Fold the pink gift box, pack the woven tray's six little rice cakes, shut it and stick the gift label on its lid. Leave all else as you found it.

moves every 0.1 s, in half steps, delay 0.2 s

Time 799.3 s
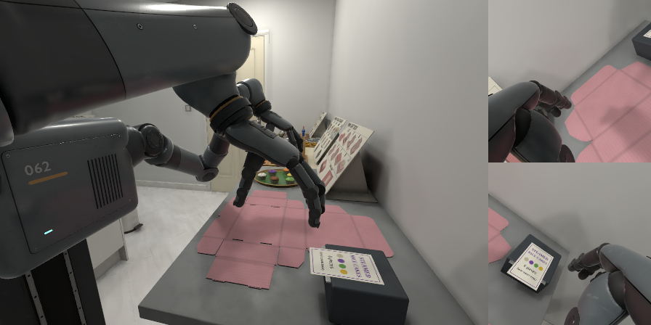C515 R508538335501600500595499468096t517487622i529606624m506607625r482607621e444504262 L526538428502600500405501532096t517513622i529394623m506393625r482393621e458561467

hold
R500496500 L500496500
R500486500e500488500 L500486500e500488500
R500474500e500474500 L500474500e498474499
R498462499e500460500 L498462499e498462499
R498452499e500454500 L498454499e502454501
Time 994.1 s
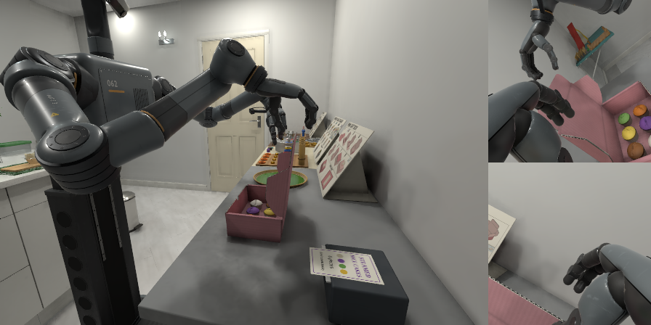C515 R529513398531593520594473480050t517513624i527580624m506580624r484580621e432520340 L528531457510592461504539592068t516496624i527411625m506411625r487460567e454515542

R502514505500504500500i500499500m500499500
R503526510500506500500t501508499i500496500m500498500r501494500
R503534514500508500500t500504500i500496500m500496500r500496500
R502536513500508500500t500506500i499493500m500493500r501493500
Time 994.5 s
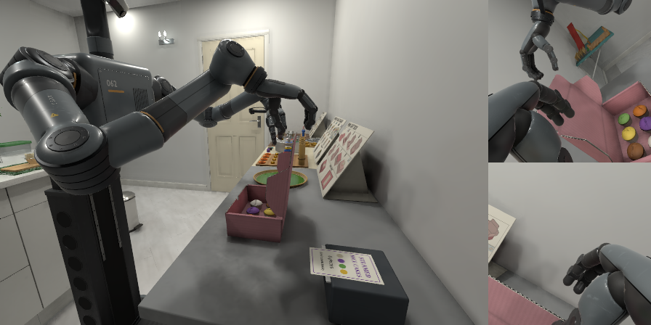C515 R529514398531593519594473479046t517515624i526578624m506578624r485578621e432521340 L528531456510592461504539592068t516496624i527411625m506411625r487460567e454515542

R499532508t500509500i499489500m500489500
R499524504t500503500i500499500m500499500
R497514501i500499500m500499500
R500506500t500503500i500496500m500495500r500495500
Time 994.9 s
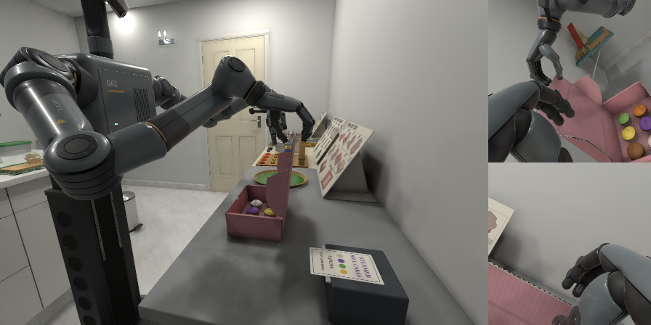C515 R530521401532593518593473474031t517523624i526571625m506571625r485571621e432524342 L528531456510592461504539592068t516496624i527411625m506411625r487460567e454515542

Ri500496500m500495500
R500500500t500505500i500495500m500495500r500495500
Rt500504500i500495500m500495500r500495500
Rt500504500m500495500r500495500
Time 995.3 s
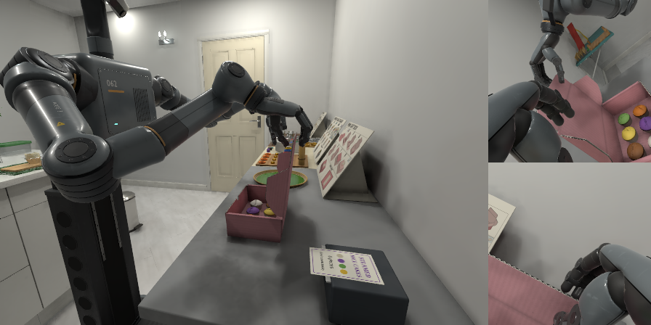C515 R530524401532593518593473474023t517527624i525567625m506566625r486566621e431525342 L528531456510592461504539592068t516496624i527411625m506411625r487460567e454515542

Rt500504500i500495500m500495500r500495500
Rt500504500i500495500m500495500r500495500
Rt500504500i500495500m500495500r500495500
Rt500504500i500495500m500495500r500495500
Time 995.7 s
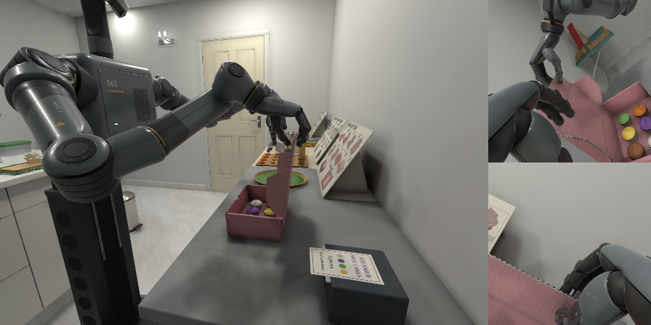C515 R530524401532593518593473475013t517532624i525562625m506561625r486560621e431525342 L528531456510592461504539592068t516496624i527411625m506411625r487460567e454515542

Rt500505500i500495500m500495500r500495500
R497500501t500505500i499495500m500495500r500496500
R493502502498500493500t500502500i500498500m500499500r500497500
R486506503495500483500t501508497i500495498m500498498r500496500
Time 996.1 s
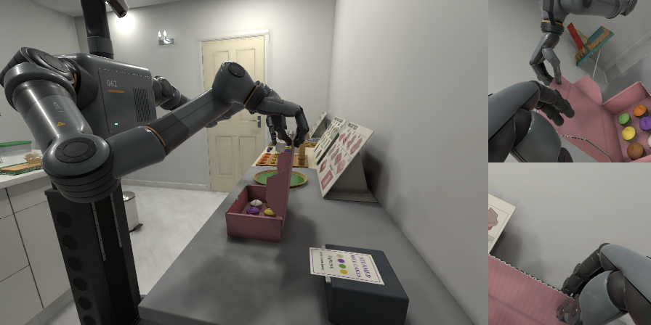C515 R530524401532593518593473475002t517536624i524556625m506555625r487554621e431525342 L528531456510592461504539592068t516496624i527411625m506411625r487460567e454515542

R481510506493500478500t502515494i499492496m500497497r500497499
R478510507494500476500t502519492i499489495m500495497r500496498
R478510507494500476500r500495498e468518488
R481512506493500478500i499488495m500494497r500496498
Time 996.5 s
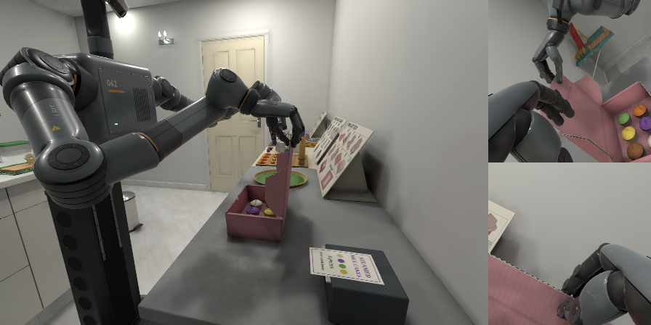C515 R528524402541590515590463476000t517538623i524555625m506553624r487552622e427528341 L528531457510592461504539592068t516496624i527411625m506411625r487460567e454515542

R482516504495500479500
R482518504495502477500m500494498
R482522504494502476500
R484524503493500478500
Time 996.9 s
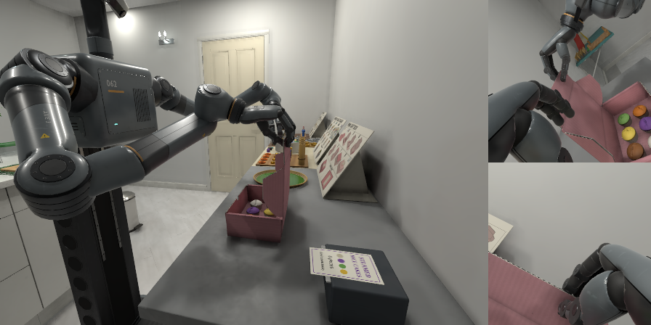C515 R524524403556582511582447478000t517540623i524555625m506553624r487552621e421531339 L528531457510592461504539592068t516496624i527411625m506411625r487460567e454515542

R487528502493500478500
R489532502495500479500t501515495i499486495m500493497
R490536503494502481500e468518501
R490542503494502481500t501515494i499487495m500493497r500496498
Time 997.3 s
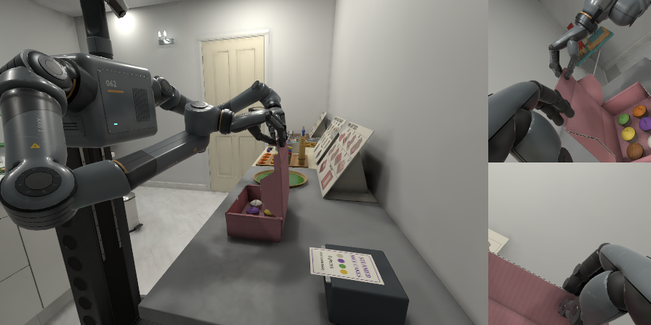C515 R520526404570571507571432481000t518541622i524556625m506554625r487553621e413536339 L528531457510592461504539592068t516496624i527411625m506411625r487460567e454515542

R493548502494500481500
R496556501494500481500t501510496i499489496m500494497r500496498
R496554501495502490500t500503499i500496499m500497499r500498499
R495544502498504499500t500499500i500502500m500500499r500499500
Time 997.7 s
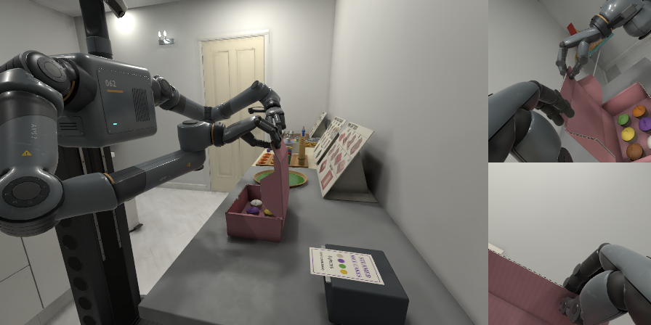C515 R517528405581558504558420484000t518543622i524557626m506556626r487555622e407539339 L527531457510592461504539592068t516496624i527411625m506411625r487460567e454515542

R493530502499506504500t501500500i500504501m500501500r500500499
R490528503498506510500t501502499i500502500m500499499r500498499
R488534504500508517500t501502499i500501500m500499500r500498499
R489544502500510523500t501500499i500503500m500499499r500499499
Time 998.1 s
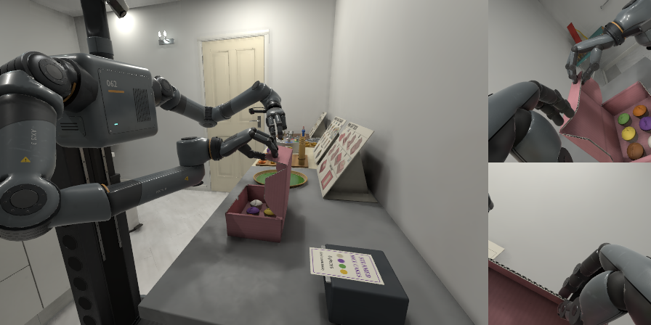C515 R515535406584554500553417486003t517538623i524558625m506558626r486558623e403542341 L528531456510592461504539592068t516496624i527411625m506411625r487460567e454515542

R493548502502508529500t501494499i501508500m500505498r500505499e503510514
R497538497506504532500t501499499i500502500m500497497r500501498
R495498492507498532500t500495499i500505499m500499496r500504498
R486460491507494532500i500502499m500499497r500502497
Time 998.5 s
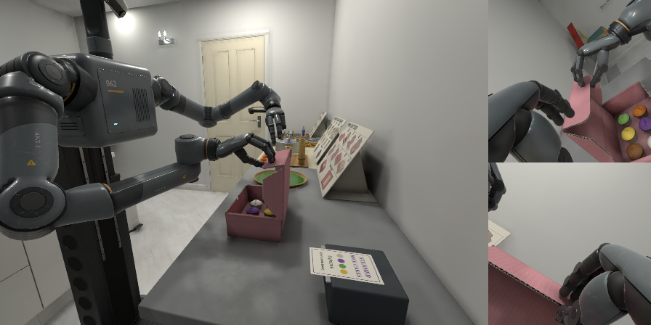C515 R512541407577564495563424484017t517531624i525562625m506568627r486565623e403544344 L527531457510592461504539592068t516496624i527411625m506411625r487460567e454515542

R482446491505492534500t499490501i501508500m500507499r499506499
R481448493504488536500t499495501i500504500m500504500r500502500e535470481
R484452492502486535500t500492501i501508500m500509500r499507501
R486456491502484535500t500497500i500503500m500503501r500502500
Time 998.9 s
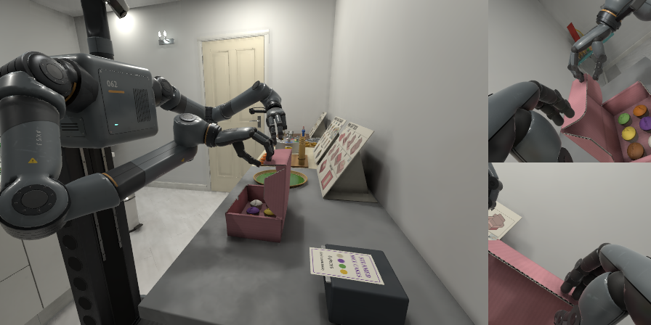C515 R509536405560580500579441483025t517526623i525567625m506568623r485568620e407542343 L528531456510592461504539592068t516496624i527411625m506411625r487460567e454515542

R490462488501480532500t500492500i501507500m500506501r499507500
R493466483499476527500t500497500i500502500m500501501r500502500
R501478479496470516500t500492500i501507500m500505501r499507500
R507486479495466507500t500498500i500502500m500501500r500502500
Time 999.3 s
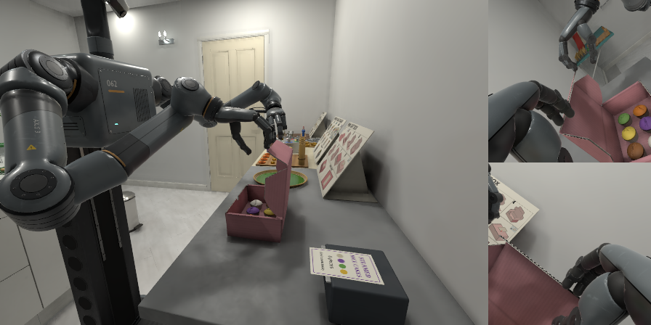C515 R505527403538592507593463494039t517519624i526574625m506575624r485574621e414535339 L528531456510592461504539592068t516496624i527411625m506411625r487460567e454515542

R511494476495464502500t500493500i501507500m500506500r499507500
R513494475496462501500t500498500i500502500m500502500r500502500
R513498475496462499500t500493500i501506500m500507500r499507500
R513498477496464499500t500498500i500502500m500502500r500502500 L501500498
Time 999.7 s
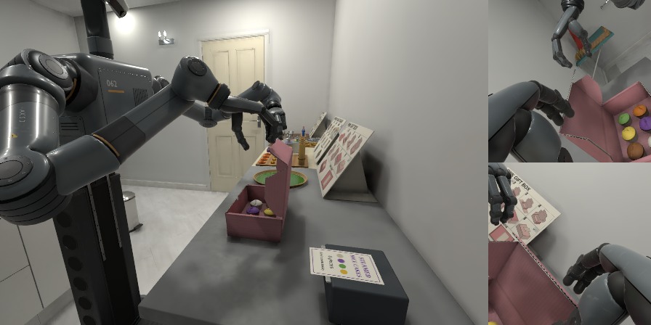C515 R505524398528595511594471518049t517513624i527579625m506579625r484580621e414529332 L528531456510592461504539592068t516496624i527411625m506411625r487460567e454515542

R513498477496464501500t500493500i501507500m500507500r499507500 L505496487498494499500
R514498478496464501500t500497500i500503500m500503500r500502500 L510490474496486499500
R517498476496464499500t500494500i501506500m500506500r499506500 L512486460494478498500
R518500474498464495500t500498500i500503500r500503500 L515484452494474498500
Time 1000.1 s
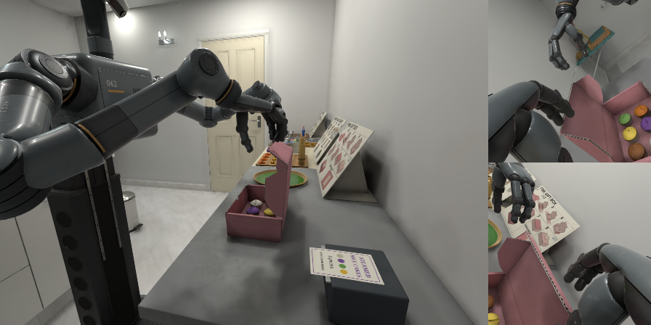C515 R508523393524596515585472544060t517508624i527585625m506585625r484585621e412523327 L528531455510591461502539592068t516496624i527411625m506411625r487460567e454515542

R524502475501470485500t500498500 L516482449494472498500
R528510474504478478500i500501500m500499500 L516482449492472497500
R527514478505488474500t500504500i500498500m500498500 L512486455492476497500
R524512487507496475500t500501500i500499500m500499500 L508490467494484498500
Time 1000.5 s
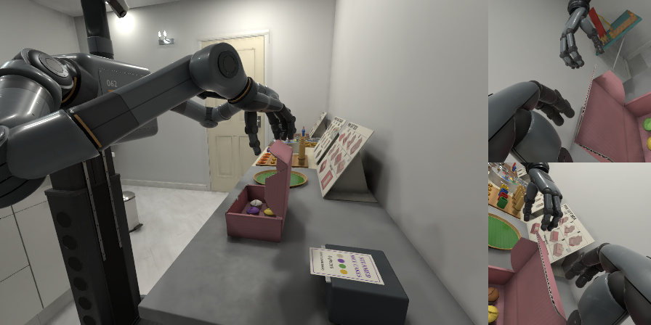C515 R512523388525595520570469565070t516503624i527590625m506590625r484590621e413519325 L532528446518590460486542589068t516496624i527411625m506411625r487460567e456515541

R513506494504500484500t500504500i500498500m500499500 L504496482498490499500
Rt500499500i500501500m500501500
R500500500
R500500500500500500500
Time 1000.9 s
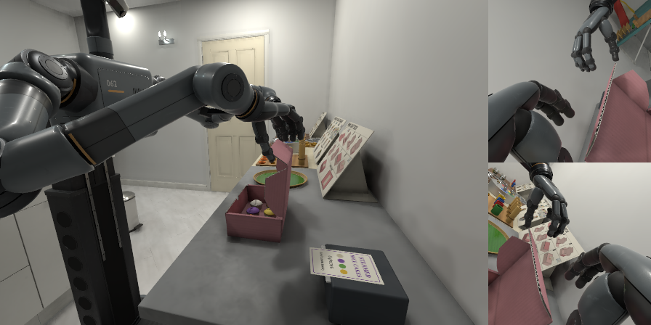C515 R517525384538589525560456567067t517505624i527589625m506589625r484590621e409523326 L534525439524588460475546585068t516496624i527411625m506411625r487460567e457516539

R500500500
R500504500500498500500t500499500 L500502500
R496520501500494500500 L497514503498504499500
R489536500503490499500t500499500m500501500 L492528505498508499500
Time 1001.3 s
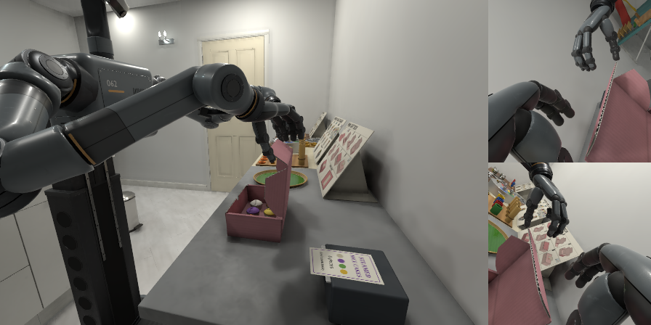C515 R518525384539589525560455567068t516505624i527590625m506590625r484590621e409523326 L534525439525588460475546585068t516496624i527411625m506411625r487460567e457516539

R487548500503488499500 L489542507496510499500
R490550498503488499500 L487548506496510499500
R492544499 L492544504498506499500
R496536501t500501500i500499500m500499500r500499500 L497534501
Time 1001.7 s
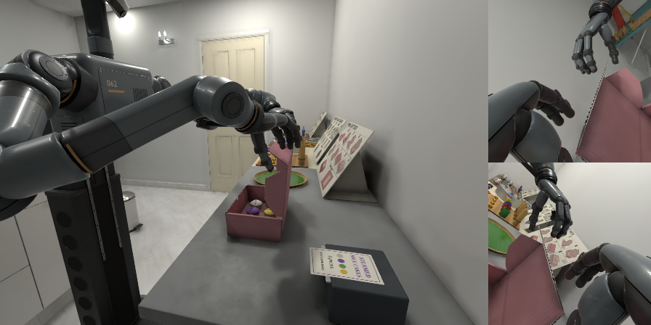C515 R516532384538588528555454570070t516504624i527590625m506590625r484590621e407525326 L533531440523587457479547586068t516496624i527411625m506411625r487460567e455519539

R494528504503506497500t501503500r500495500 L496526501498500499500
R491522507505514493500t501505500i500496500m500498500 L494524500496496499500t500498500m500502500e485508507
R487516512505518491500t501506500i500495500m500498500r500499500 L487518500491492497500t500497500i500502500e474512512
R484512515507520492500t500506500i500495500m500496500r500499500 L482514498487488495500t501492500i500504500m500504500r500500498
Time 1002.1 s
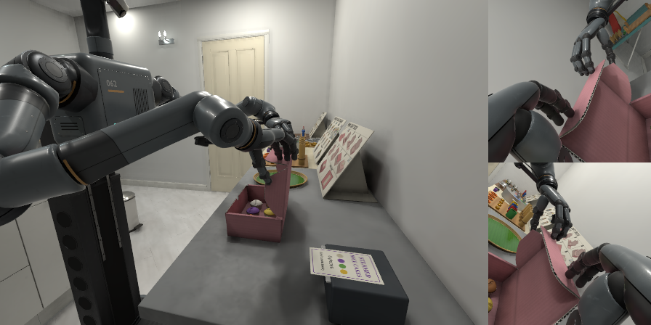C515 R515539385539587530553452570069t516505624i528591625m506590625r484588621e404528328 L532538440523587455482549585068t516496624i527411625m506411625r487460567e452522539

R485512518507522492500t500507500i500494500m500495500r500496500 L480514497485488495500t501492500i500504500m500505500r500500497
R487512519508522490500t500508500i499493500m500494500r500495500 L481512495486488493500t501491500i500505500m500507500
R486514516509518488500t501509499i499493500m500493500r500495500 L480514497486488493500t500494500i500504500r500500498
R484516515507516486500t501502500i500498500m500496500 L479516499484490490500t500498500i500502500m500504500r500499498
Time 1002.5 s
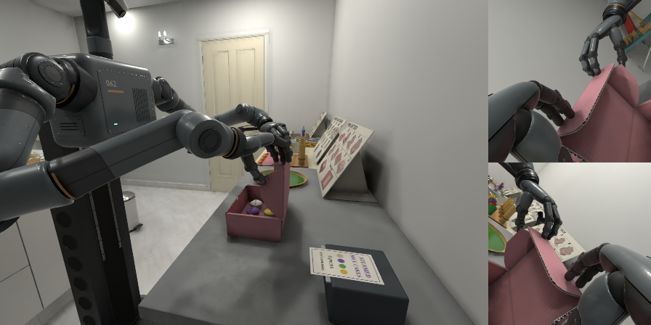C515 R512541387550582529558444559060t517511624i527586625m506588624r484585621e395535331 L528540440530581449478558579061t517490624i527414625m506412624r487460565e445525542

R481516517506514483500 L477516498485492488500r500499499
R481518517507510481500 L477516498485492488500
R482516515507508481500t500499500m500497500 L481516500486492491500
R485514512506508483500t500498500m500497500r500501500 L484514498488494491500r500500499
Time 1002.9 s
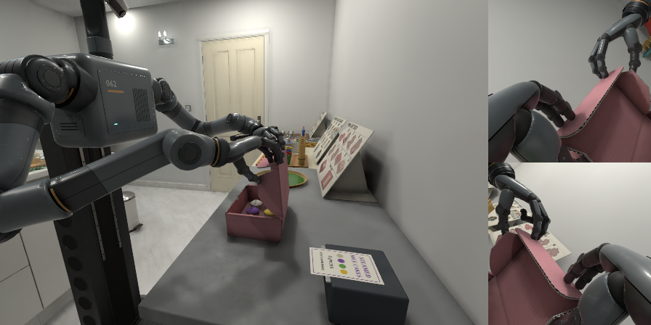C515 R508542391563573527557434548053t517515624i527582624m506586624r484580621e385545341 L524542439540571443477569569054t517486624i527417625m506415624r487459563e435531543

R491510507503506491500t500497500r500502500 L492510499494496494500
Rt501497500i500499500 Lr500500498
Rm500497500 Lt501496500i500505500m500506500
Lr500499498
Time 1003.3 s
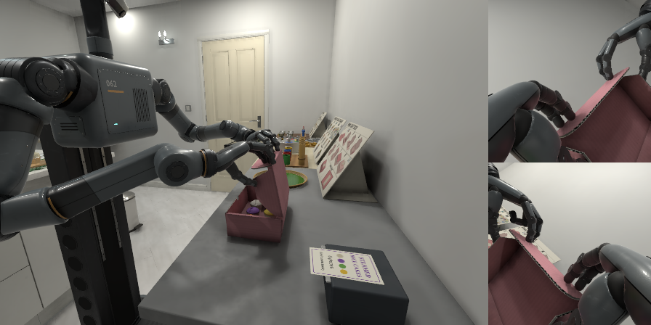C515 R505544393573564526551425542054t516513624i527583624m506584624r484581621e376549348 L520543440548563439479576562054t517486624i527417625m506415624r487459562e428534543

Rm500497500 L501506498501500503500t500498500i500503500m500505500
Rt502499500m500496501 L501506498t500500499
Lt500501500i500501500m500503500r500501501
R501506503500500500500t501502500i500498500m500498500r500498500 L501508498500502500500t500501500r500501502
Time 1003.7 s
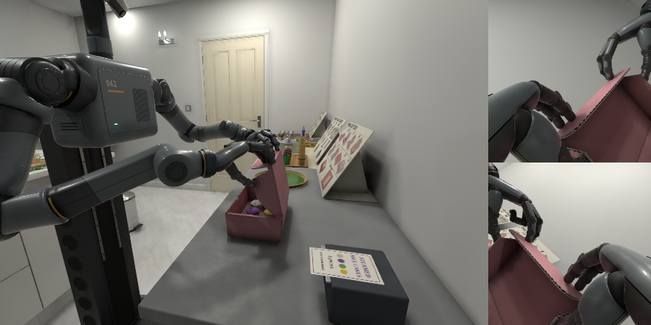C515 R505544393573564526551425542056t516511624i527583624m506584624r484582621e376549348 L520543439548563439479576561051t517485624i527418625m506417625r487458560e428534543

R496512505502496494500t501507500i500497500r500495500 L495514502497506497500t500501500r500501503e503484514
R489518507504490489500t500508500i500496500 L489520507492508493500t501501500r500501504e485506499
R483520505505488485500 L485522505488510491500i500501500m500503500r500501505e458546468
R483522505505488485500 L483522505488512491500t501501500e451562448
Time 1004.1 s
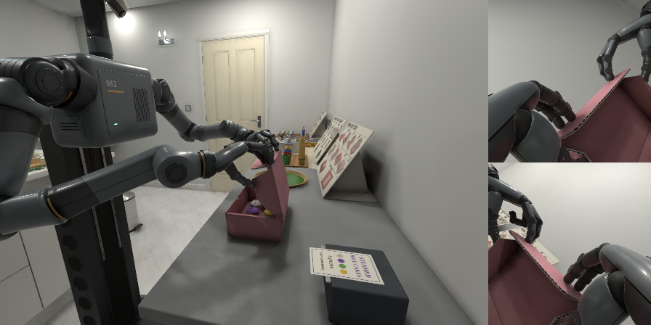C515 R505544393574562527549423542054t517512624i527581624m506583625r484580621e375549347 L520544439549561437481577560052t516486624i527418625m506416625r487459562e428533544

R480522503502484494500t501505500i500496500m500496500 L480522510496518494500m500504500e469536468
R476522502496478505500 L476522513506522502500t501501500m500505500
R477522500493476514500t501502500i500497500m500497500r500499500 L478522513512524507500i500502500
R478524496491478520500t501500500i500499500m500498500 L480524514517522511500t500502500i500499500m500504500
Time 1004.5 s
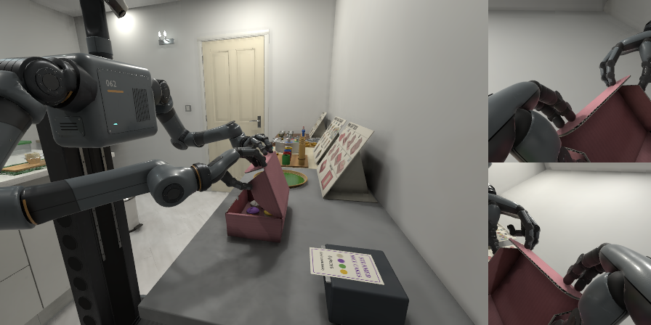C515 R500547395577553536536418544049t516516624i527580625m506583625r485578621e375537332 L515547441547552429492583556054t517487623i527418625m506416625r487460566e420542537

R478528496488484521500t500499500i500501500m500499500 L481526512522518510500t500502500m500505499
R477530498486488521500m500499500r500499500 L481528512524512511500t500503500i500497500m500504499
R476524502484490520500t499499500i500502500m500501500r500501500 L478524513523510508500t500501500
R476518502486492516500t500498500i500503500m500501500r500502500 L479520512519508507500
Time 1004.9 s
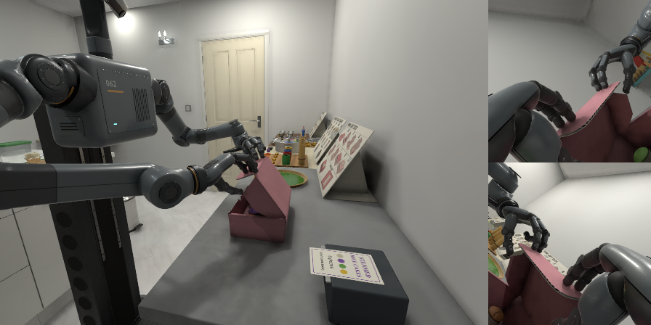C515 R494552394566562542537425554047t517517624i526578625m506584625r485578621e381517318 L510551444533562429497576565055t517489623i527418625m506416625r487460567e422538541

R485512501492496510500t500497500i500503500m500502500r500503500 L487512506511504504500m500503500
Rt500496500i500504500m500503500r500503500
Rm500502500r500503500 L502502501m500502500
hold
